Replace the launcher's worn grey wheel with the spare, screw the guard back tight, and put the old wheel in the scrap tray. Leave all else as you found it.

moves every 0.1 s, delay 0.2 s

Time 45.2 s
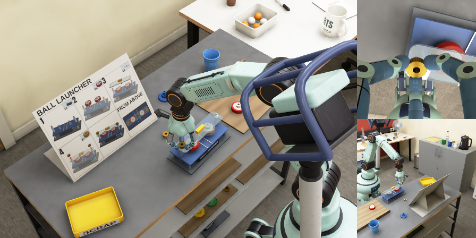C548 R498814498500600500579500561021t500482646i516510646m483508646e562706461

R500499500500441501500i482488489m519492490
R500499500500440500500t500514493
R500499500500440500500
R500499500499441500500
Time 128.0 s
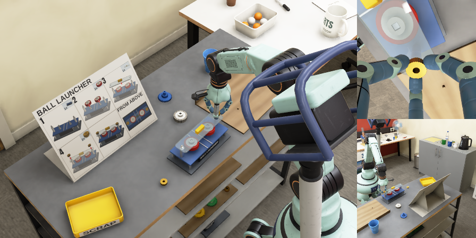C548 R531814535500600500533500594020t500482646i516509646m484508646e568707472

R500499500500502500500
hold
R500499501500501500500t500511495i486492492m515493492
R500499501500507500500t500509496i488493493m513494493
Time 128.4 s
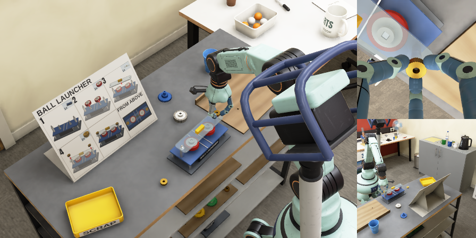C548 R531814535500600500550500587020t500481646i516509646m484508646e568707472

R500499500500514500500t500510496i487492493m514493493
R500499500500517500500t500512494i484492491m516492491
R500500500500518500500t500511495i486493493m514493493
R500500501500518500500t500510495i487494493m513493493
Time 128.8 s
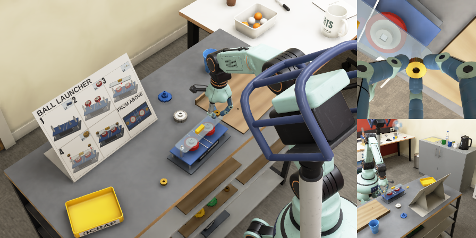C548 R531814535500600500561500579021t500481646i516509646m484509646e568707472

R500499501500518500500
R500499501500518500500i486493493m514492493
R500499500500518500500t500512494i484492491m516491491
R500499500500518500500t500514493i482492490m517490490
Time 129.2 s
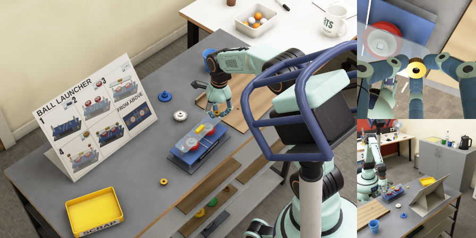C548 R531814535500600500578500563021t500481646i516509646m484509646e568707472

R500500501500518500500t500515493i481491489m518489489
R500499501500517499500i480492489
R500499501500518499500
R500499501500518500500
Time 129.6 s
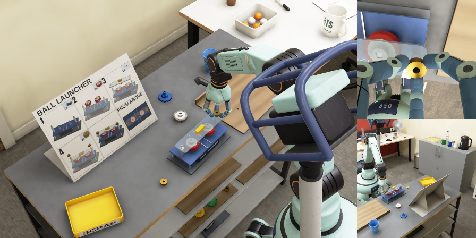C548 R531814535499600500592500540021t500481646i516508646m485509646e568707472

R500499501500517500500
R500499501500514500500i479493489m516486489
R500499501500509500500
R500499500501506500500t500514493i479496489m515484489
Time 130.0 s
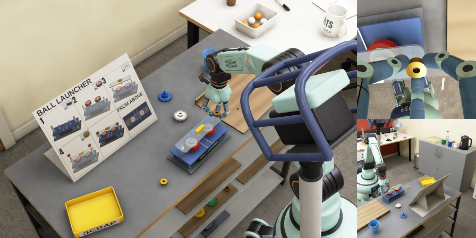C548 R531814535500600500599500515021t500481646i517507646m485511646e568707472

R500499500500506500500
R500499500500506500500i479497490m515482489
R500500500500507500500
R500499500500511500500
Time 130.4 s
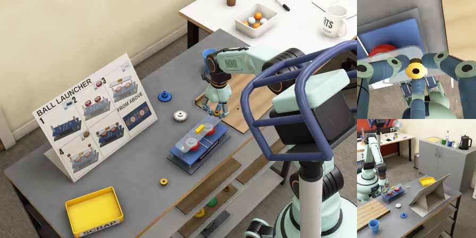C548 R531814536500600500600500503021t500481646i516506646m485512646e568707472

R500499500500516500500i479497490m516482488
R500500500500518500500
R500500500500517500500
R500500500500514500500
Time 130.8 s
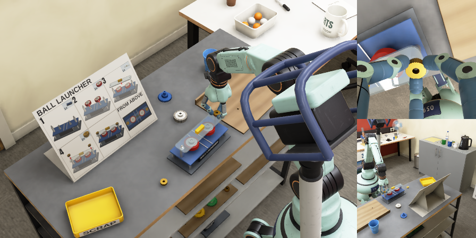C548 R531814536500600500599500487020t500482645i515509646m483509646e568707472

R500500500500509500500
R500500500500497500500
hold
hold
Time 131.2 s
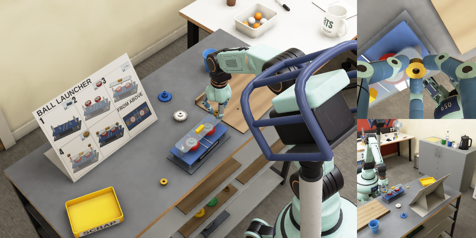C548 R531814536500600500595500469020t500481646i515509646m484509646e568707472

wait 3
Rt500511495i486495493m514489491
R500500500500500500500t500504499i495499498m505496498
Rt500499500i501501500m499500500
Rt500497500i502502500m497501500
Rt500496500i503502500m496501500
hold
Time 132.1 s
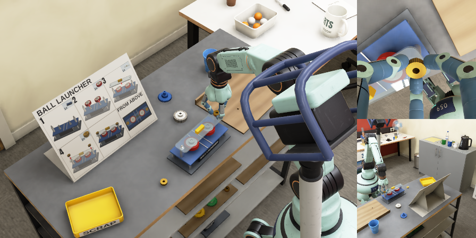C548 R531814536500600500597500474025t500479646i517510646m482510646e568707472

Ri503502500m498501500
R500498500t500495500i506503500m496503500
R500486500m496503500
R499475499500499500500t500496500m497503500
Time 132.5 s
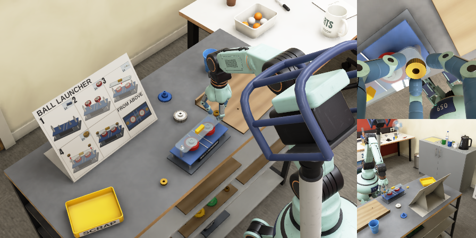C548 R531814536500600500597500474033t500475646i521512646m478511646e568707472

R492479491500496500500
R484488482500492500500
R480495477500484500500i501501500
R479498475500476500500
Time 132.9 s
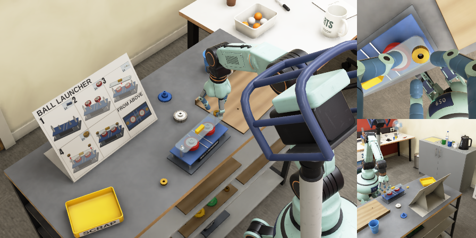C548 R528806533499600500598501478040t500472646i524514646m475514646e570705468

R478499474500468500500
R478499475499462500500
R478500474499457500500
R478500475500456501500
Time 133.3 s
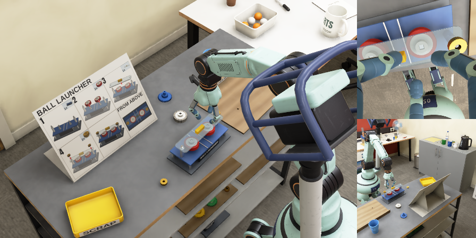C548 R519805522500600501598500518041t500472646i525515646m475514646e570704464

R478500474500455501500
R478500475499455500500
R478500475499455500500
R478500475499456501500
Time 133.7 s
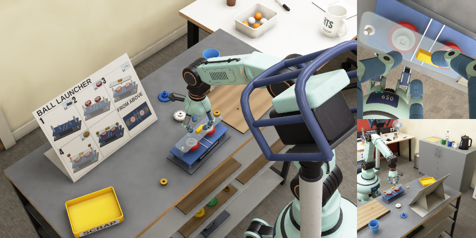C548 R509805509500600501559499581041t500472646i525515646m475514646e568703460

R479501474500456501500
R479503475500455500500
R478504475499455500500
R477505475499455500500
